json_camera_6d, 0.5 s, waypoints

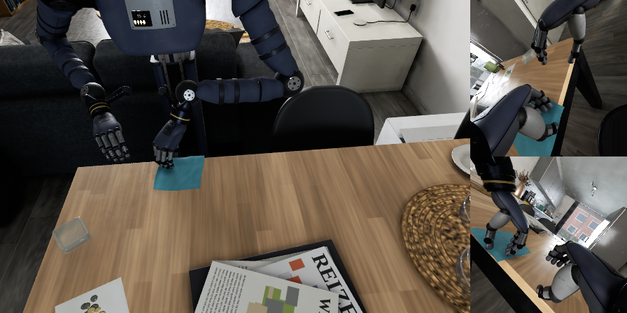R -341 -11 952, 32 90 31, 34 19 -92, 54, tips 15 13 124, 21 81 125, 4 81 125, -12 82 122, -28 84 109. L -209 4 987, 3 70 72, 65 -56 52, 29, tips 15 -25 125, 21 -69 125, 4 -69 125, -13 -70 122, -28 -71 109. Camera 722, -3 -69 -72
{"right": {"position": [-0.341, -0.011, 0.952], "rotation": [0.882, -0.401, 0.247, 0.345, 0.191, -0.919], "gripper": 0.054, "thumb": [0.015, 0.013, 0.124], "index": [0.021, 0.081, 0.125], "middle": [0.004, 0.081, 0.125], "ring": [-0.012, 0.082, 0.122], "little": [-0.028, 0.084, 0.109]}, "left": {"position": [-0.209, 0.004, 0.987], "rotation": [-0.760, -0.448, 0.472, 0.650, -0.558, 0.516], "gripper": 0.029, "thumb": [0.015, -0.025, 0.125], "index": [0.021, -0.069, 0.125], "middle": [0.004, -0.069, 0.125], "ring": [-0.013, -0.070, 0.122], "little": [-0.028, -0.071, 0.109]}}

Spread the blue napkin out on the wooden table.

{"right": {"position": [-0.341, -0.011, 0.952], "rotation": [0.882, -0.401, 0.247, 0.344, 0.191, -0.919], "gripper": 0.054, "thumb": [0.015, 0.013, 0.124], "index": [0.021, 0.081, 0.126], "middle": [0.004, 0.081, 0.125], "ring": [-0.012, 0.083, 0.122], "little": [-0.028, 0.084, 0.109]}, "left": {"position": [-0.208, 0.001, 0.993], "rotation": [-0.819, -0.392, 0.419, 0.572, -0.605, 0.553], "gripper": 0.029, "thumb": [0.015, -0.025, 0.125], "index": [0.021, -0.068, 0.125], "middle": [0.004, -0.069, 0.126], "ring": [-0.012, -0.070, 0.122], "little": [-0.028, -0.072, 0.109]}}
